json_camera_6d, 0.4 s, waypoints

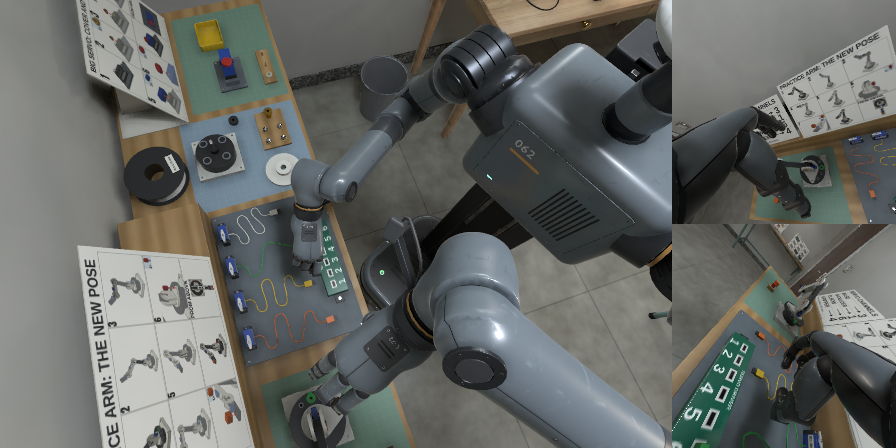R -71 82 920, -25 43 87, 11 90 -41, 15, tips 17 24 107, 26 69 109, 6 44 75, -13 40 67. L 25 167 507, -5 33 94, 75 -61 25, 96, tips 17 13 122, 29 -106 123, 6 -107 125, -18 -107 121. Camera 993, 5 -33 -94
{"right": {"position": [-0.071, 0.082, 0.920], "rotation": [0.961, 0.007, 0.275, 0.111, 0.905, -0.411], "gripper": 0.015, "thumb": [0.017, 0.024, 0.107], "index": [0.026, 0.069, 0.109], "middle": [0.006, 0.044, 0.075], "ring": [-0.013, 0.040, 0.067]}, "left": {"position": [0.025, 0.167, 0.507], "rotation": [-0.657, -0.722, 0.215, 0.752, -0.609, 0.253], "gripper": 0.096, "thumb": [0.017, 0.013, 0.122], "index": [0.029, -0.106, 0.123], "middle": [0.006, -0.107, 0.125], "ring": [-0.018, -0.107, 0.121]}}

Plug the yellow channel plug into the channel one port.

{"right": {"position": [-0.081, 0.138, 0.944], "rotation": [0.984, -0.120, -0.129, 0.074, 0.945, -0.319], "gripper": 0.016, "thumb": [0.017, 0.024, 0.107], "index": [0.026, 0.069, 0.109], "middle": [0.006, 0.044, 0.075], "ring": [-0.013, 0.040, 0.066]}, "left": {"position": [0.025, 0.167, 0.507], "rotation": [-0.657, -0.723, 0.215, 0.752, -0.609, 0.253], "gripper": 0.096, "thumb": [0.017, 0.013, 0.122], "index": [0.029, -0.106, 0.123], "middle": [0.006, -0.107, 0.125], "ring": [-0.018, -0.107, 0.121]}}
